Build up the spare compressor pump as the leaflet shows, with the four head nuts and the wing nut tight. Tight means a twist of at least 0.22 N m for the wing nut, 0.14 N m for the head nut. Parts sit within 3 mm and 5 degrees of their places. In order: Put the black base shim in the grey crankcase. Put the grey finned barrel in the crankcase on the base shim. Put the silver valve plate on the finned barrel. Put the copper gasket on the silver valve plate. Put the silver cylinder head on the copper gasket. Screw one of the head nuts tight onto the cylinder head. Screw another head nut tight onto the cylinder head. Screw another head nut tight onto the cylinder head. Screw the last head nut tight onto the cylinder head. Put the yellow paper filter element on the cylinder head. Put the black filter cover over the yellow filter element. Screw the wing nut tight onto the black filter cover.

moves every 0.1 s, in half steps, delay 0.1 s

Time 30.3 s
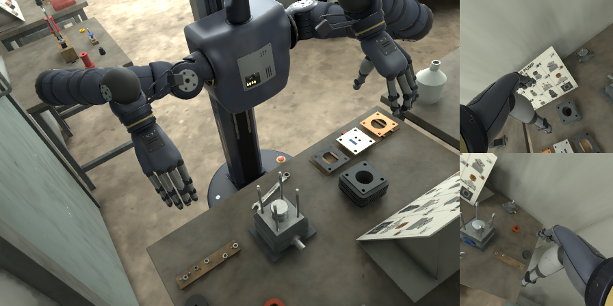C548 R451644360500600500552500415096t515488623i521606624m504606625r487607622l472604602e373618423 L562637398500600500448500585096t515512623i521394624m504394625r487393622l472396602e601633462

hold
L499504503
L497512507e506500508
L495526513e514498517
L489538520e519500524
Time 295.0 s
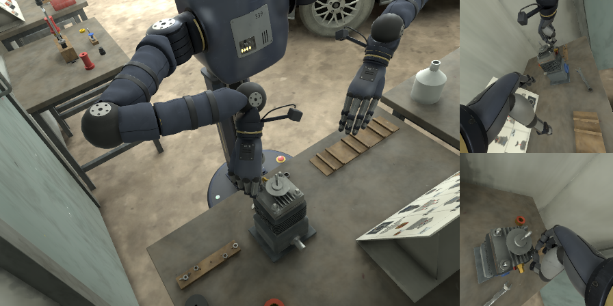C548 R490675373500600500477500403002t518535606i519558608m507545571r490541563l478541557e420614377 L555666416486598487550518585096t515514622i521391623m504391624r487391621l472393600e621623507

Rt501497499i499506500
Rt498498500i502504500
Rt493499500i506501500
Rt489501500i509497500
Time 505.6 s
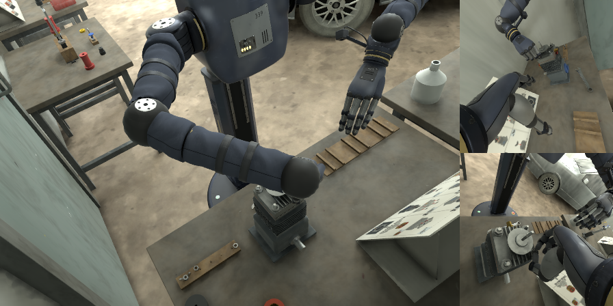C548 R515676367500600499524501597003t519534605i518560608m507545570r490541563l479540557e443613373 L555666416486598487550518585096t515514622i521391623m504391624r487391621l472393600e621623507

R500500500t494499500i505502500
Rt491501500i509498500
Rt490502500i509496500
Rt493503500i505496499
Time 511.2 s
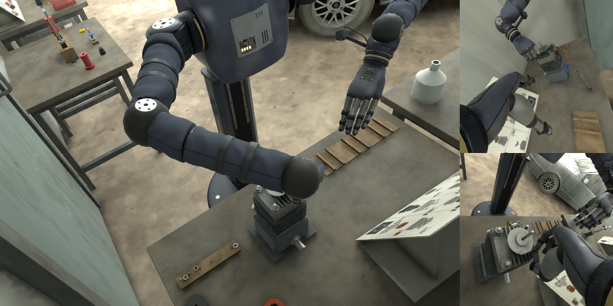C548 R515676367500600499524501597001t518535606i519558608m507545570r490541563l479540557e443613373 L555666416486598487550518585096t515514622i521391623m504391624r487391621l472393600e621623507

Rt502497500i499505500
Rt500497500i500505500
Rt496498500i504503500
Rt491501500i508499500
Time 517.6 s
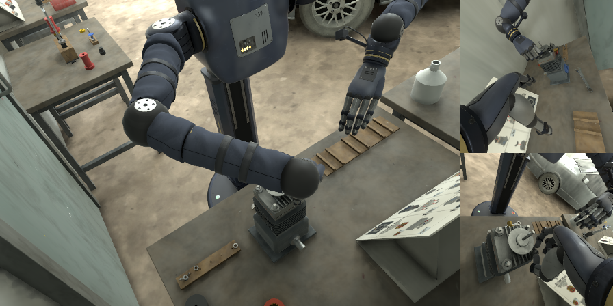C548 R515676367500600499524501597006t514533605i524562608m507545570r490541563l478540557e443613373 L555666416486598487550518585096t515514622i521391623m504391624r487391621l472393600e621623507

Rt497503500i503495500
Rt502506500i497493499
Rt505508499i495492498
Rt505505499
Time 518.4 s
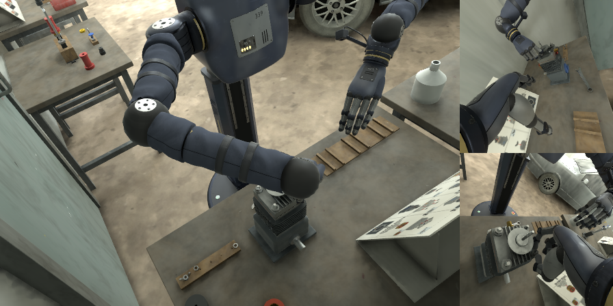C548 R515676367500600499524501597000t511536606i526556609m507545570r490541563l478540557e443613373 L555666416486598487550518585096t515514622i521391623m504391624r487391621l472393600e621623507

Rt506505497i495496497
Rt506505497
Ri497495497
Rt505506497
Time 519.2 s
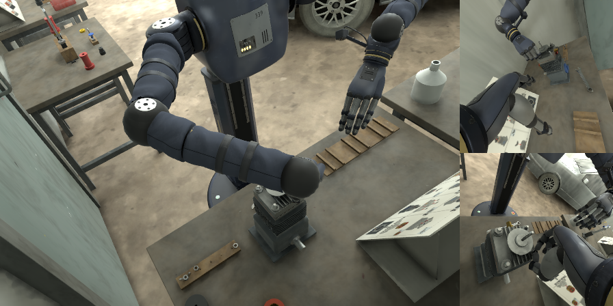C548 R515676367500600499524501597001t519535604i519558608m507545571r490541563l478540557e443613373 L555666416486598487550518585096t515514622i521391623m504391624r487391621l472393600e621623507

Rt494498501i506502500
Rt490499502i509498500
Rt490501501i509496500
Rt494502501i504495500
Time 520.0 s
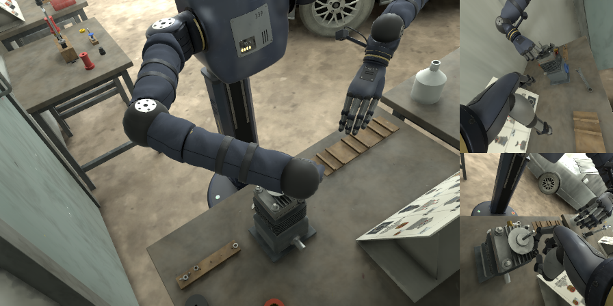C548 R515677367500600499524501597000t509537606i527556608m507545570r490541563l478540557e443613373 L555666416486598487550518585096t515514622i521391623m504391624r487391621l472393600e621623507

hold
Rt506504497i497496497
Rt506505497i496496497
Rt506505497i495496497
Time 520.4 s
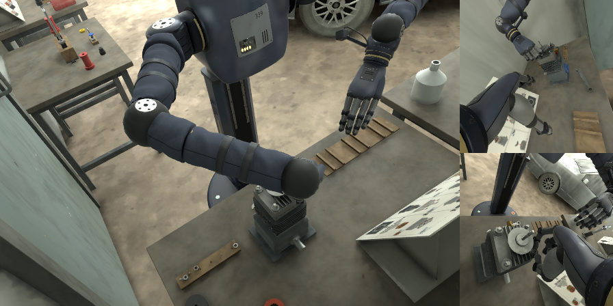C548 R515676367500600499524501597000t512536607i525557608m507545570r490541563l478540557e443613373 L555666416486598487550518585096t515514622i521391623m504391624r487391621l472393600e621623507

Rt506505497
Rt505505496i497495497
Rt505505497
hold
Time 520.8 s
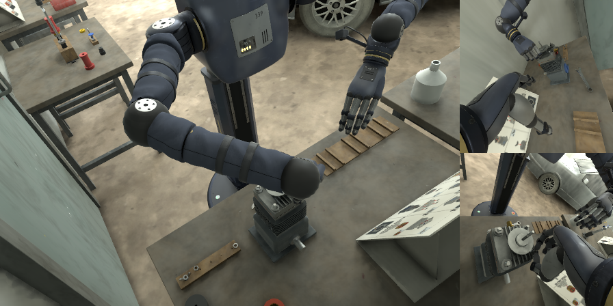C548 R515676367500600499524501597001t517535606i520557608m507545570r490541563l478540557e443613373 L555666416486598487550518585096t515514622i521391623m504391624r487391621l472393600e621623507

Rt502498500i499503500
Rt501496500i499506500
Rt499496501
Rt495497502i503505501
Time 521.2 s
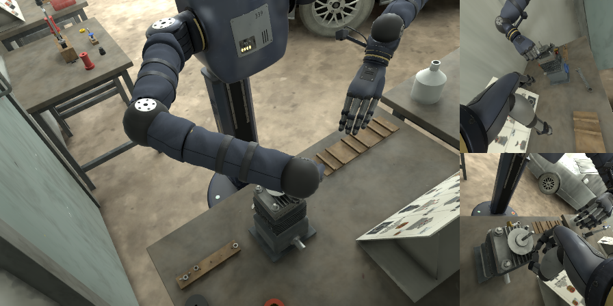C548 R515676367500600499524501597003t520535604i519561608m507545570r490541563l478540557e443613373 L555666416486598487550518585096t515514622i521391623m504391624r487391621l472393600e621623507

Rt491499502i508499500
Rt489500502i510496500
Rt492501501
Rt497502501i501495499
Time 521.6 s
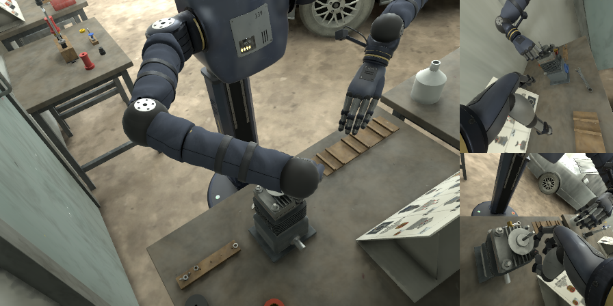C548 R514676367500600499524501597003t510535605i528560608m507545570r490541563l478540557e443613373 L555666416486598487550518585096t515514622i521391623m504391624r487391621l472393600e621623507

Rt503506499i497493498
Rt505507498i495492498
Rt505505499
Ri496496498
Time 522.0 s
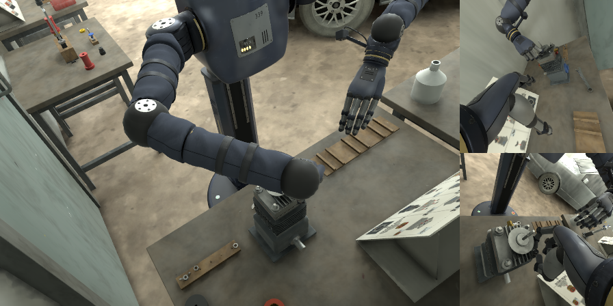C548 R515677367500600499524501597000t509537606i527556608m507545570r490541563l478540557e443613373 L555666416486598487550518585096t515514622i521391623m504391624r487391621l472393600e621623507

Rt506505497
Rt506505497i496496497
R500502500t506505497
Rt506505497i496495497
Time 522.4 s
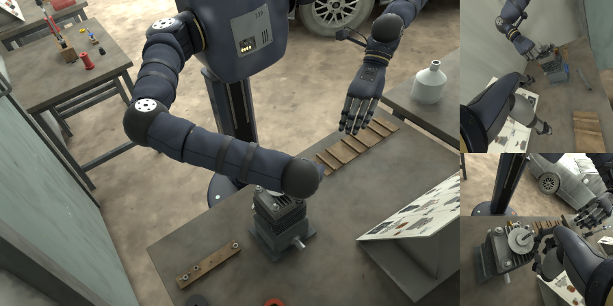C548 R515676367500600499524501597001t513535607i524557609m507545570r490541563l478540557e443613373 L555666416486598487550518585096t515514622i521391623m504391624r487391621l472393600e621623507

Rt506505497i497495497
Ri497495497
Rt505506497
Rt503499499i499501499
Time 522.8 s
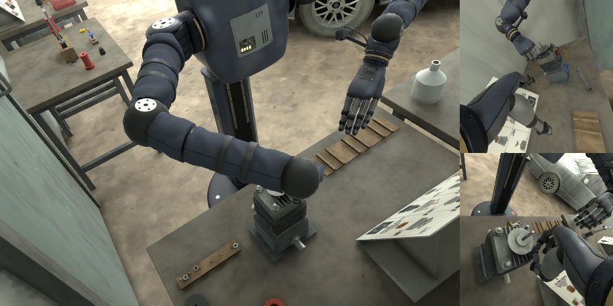C548 R515676367500600499524501597001t518535606i519557608m507545570r490541563l478540557e443613373 L555666416486598487550518585096t515514622i521391623m504391624r487391621l472393600e621623507

Rt501497499i499505500
Ri499506500
Rt497497501i502505500
Rt493498502i507501501
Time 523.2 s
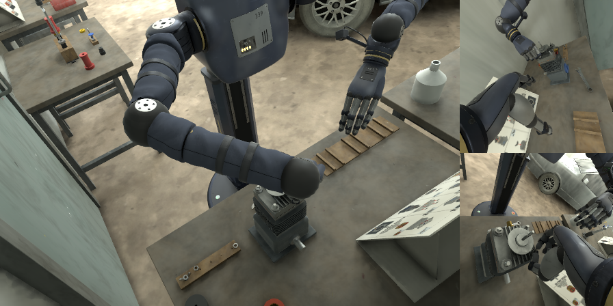C548 R515676367500600499524501597004t519534604i518562608m507545570r490541563l478540557e443613373 L555666416486598487550518585096t515514622i521391623m504391624r487391621l472393600e621623507

Rt489499502i509498500
Rt490500502i508497500
Rt495503500i503495499
Rt501505499i498493499
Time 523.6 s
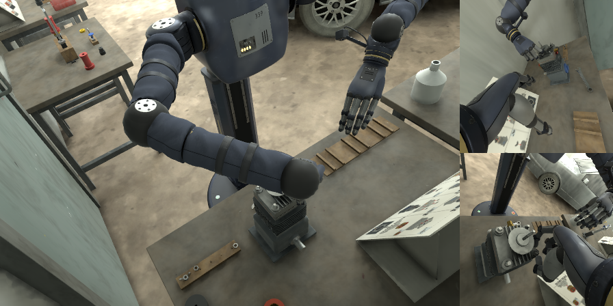C548 R515677367500600499524501597004t508534606i528560608m507545570r490541563l478540557e443613373 L555666416486598487550518585096t515514622i521391623m504391624r487391621l472393600e621623507

Rt505508498i496492498
Rt506506499i496494498
hold
hold
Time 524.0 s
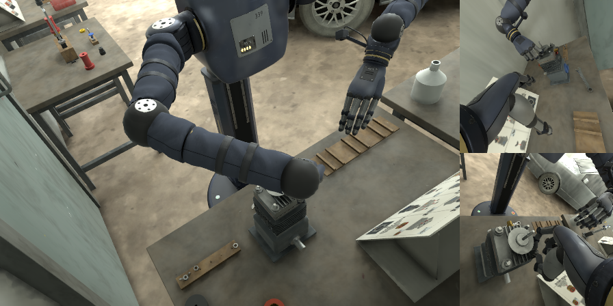C548 R515677367500600499524501597000t509537606i527556608m507545570r490541563l478540557e443613373 L555666416486598487550518585096t515514622i521391623m504391624r487391621l472393600e621623507

hold
Rt505504497i497496497
Ri496496497
Rt505504497
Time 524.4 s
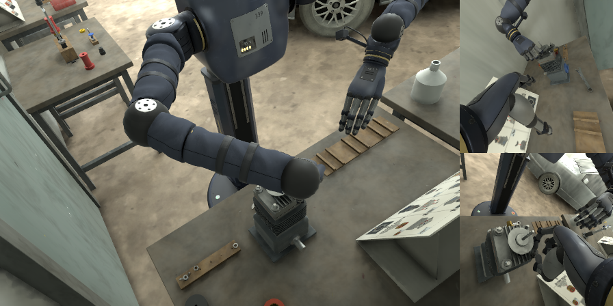C548 R515676367500600499524501597000t511536606i525557609m507545570r490541563l478540557e443613373 L555666416486598487550518585096t515514622i521391623m504391624r487391621l472393600e621623507

Rt505505497
hold
Rt500500499i499501499
Rt499499499i501503499
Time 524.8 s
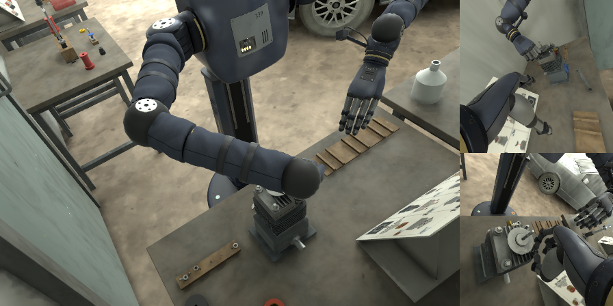C548 R515677367500600499524501597001t514535606i523557608m507545570r490541563l478540557e443613373 L555666416486598487550518585096t515514622i521391623m504391624r487391621l472393600e621623507

Rt499498499i502505499
Rt498498500i502503500
Rt497499500i503501500
Rt495501500i504498500
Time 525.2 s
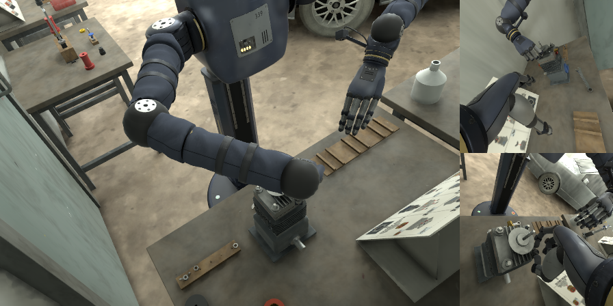C548 R515677367500600499524501597005t512533605i525562608m507545570r490541563l478540557e443613373 L555666416486598487550518585096t515514622i521391623m504391624r487391621l472393600e621623507

Rt495501500
Rt497502500i501497500
Rt501504500i499495500
Rt504507499i496493499
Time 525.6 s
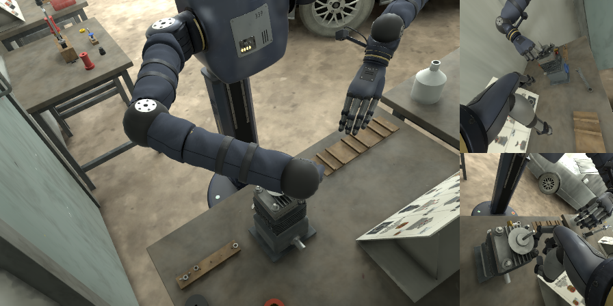C548 R515677367500600499524501597002t507535605i528559608m507545570r490541563l478540557e443613373 L555666416486598487550518585096t515514622i521391623m504391624r487391621l472393600e621623507

Rt506507498i496493498
Rt505504499
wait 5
Ri497496497
hold
hold
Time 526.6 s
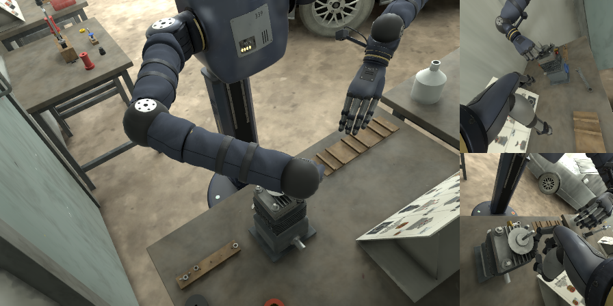C548 R515676367500600499524501597000t510537606i527556608m507545570r490541563l478540557e443613373 L555666416486598487550518585096t515514622i521391623m504391624r487391621l472393600e621623507

Rt502504498i498496498
Rt499500499i501500499
Rt497498500i503503500
Rt498497500i502504500
Rt502497500i499505500
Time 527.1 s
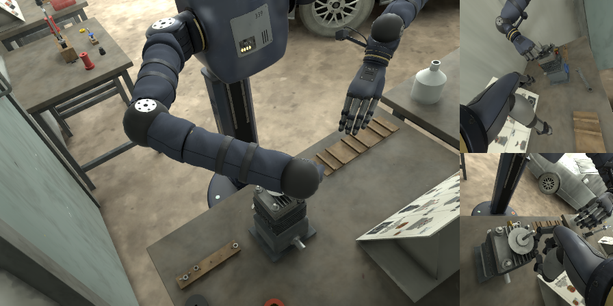C548 R515677367500600499524501597000t509536606i528558608m507545570r490541563l478540557e443613373 L555666416486598487550518585096t515514622i521391623m504391624r487391621l472393600e621623507

Rt506497500i494504500
Rt509498500i492503500
Rt499500500i501500500
Rt499499500i501500500m500499502r500500501l500499501
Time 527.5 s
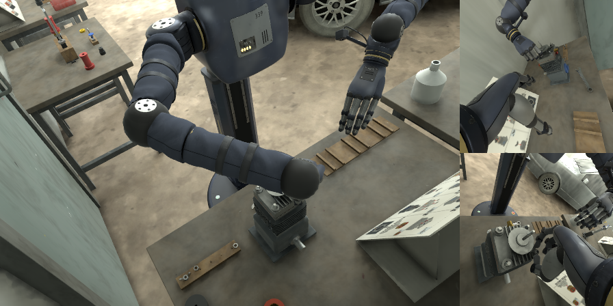C548 R515677367500600499524501597006t516532606i521563608m507545570r490541563l478540557e443613373 L555666416486598487550518585096t515514622i521391623m504391624r487391621l472393600e621623507

R500500500t502497501i497502500m500499504r500500502l500500501
Rt505497501i494502500l500500502
Rt504504501i496495500r500499502l501499502
Rt501505500i498495500
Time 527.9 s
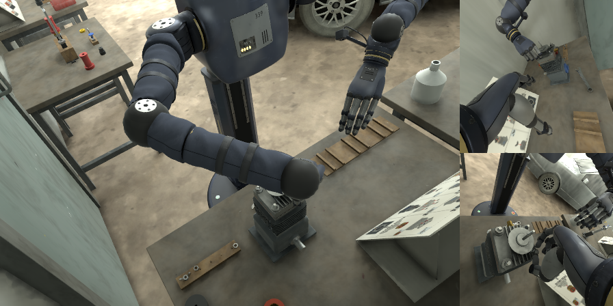C548 R515677367500600499524501597008t517530607i519564608m507544574r490541565l478540559e443613373 L555666416486598487550518585096t515514622i521391623m504391624r487391621l472393600e621623507

Ri499495500
Rt500498499i500499499
Rt501500498i501497498r500500499l500500499
Rt501504498i501495497m500500497r500500497l500500498
Rl501500497
Ri501495498m500500497r500500497
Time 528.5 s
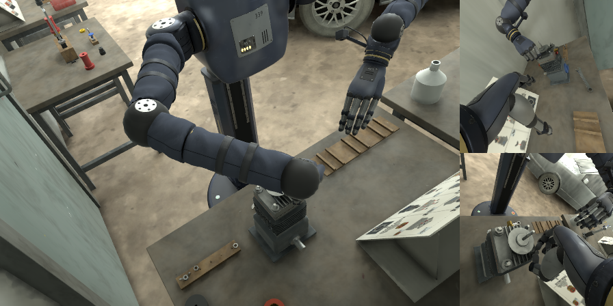C548 R515677367500600499524501597002t518534606i519559608m507544573r490540565l479539559e443613373 L555666416486598487550518585096t515514622i521391623m504391624r487391621l472393600e621623507

Rm500500497r500500497l501501497
Ri501494497m500500497r500500497
Rm500500497r500500497l500500498
Rm500500497r500500497l500500498
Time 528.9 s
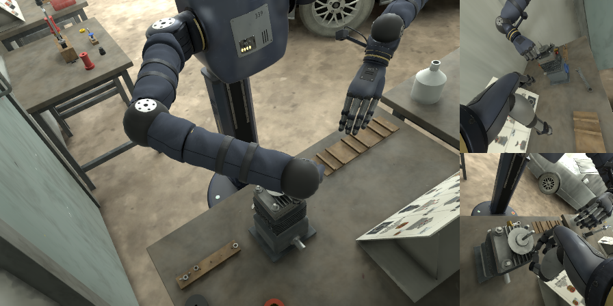C548 R515677367500600499524501597002t518534606i519559608m507544569r490540561l479540555e443613373 L555666416486598487550518585096t515514622i521391623m504391624r487391621l472393600e621623507

hold
Rm500500497r500501498l500501498
hold
hold
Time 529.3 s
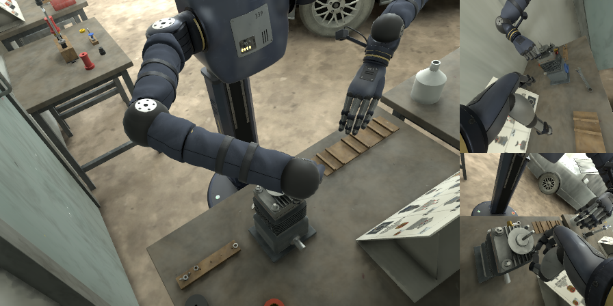C548 R515677367500600499524501597002t518534606i518559608m507544565r491540558l479540552e443613373 L555666416486598487550518585096t515514622i521391623m504391624r487391621l472393600e621623507

Rm500501498r499501499l500501499
hold
hold
Rr500502499l500501499
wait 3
Rt501505498i501495498m500500501r500500501l500500501
Rt500499500i500503500m500500502r500499502
Rt500497500i501505500m500500503r500499502l500499502
Rt497498500i504504500r500499502l501499502
